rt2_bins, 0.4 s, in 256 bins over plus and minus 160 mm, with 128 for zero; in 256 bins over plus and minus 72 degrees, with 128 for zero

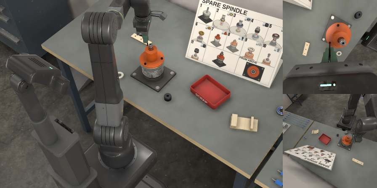R 485 172 194, 0 0 -100, -87 -49 0, 4. Base. Camera -405 -671 1349, 43 45 -78, 64 -77 -9

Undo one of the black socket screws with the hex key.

0 126 125 128 128 128 218 255 128 128 128
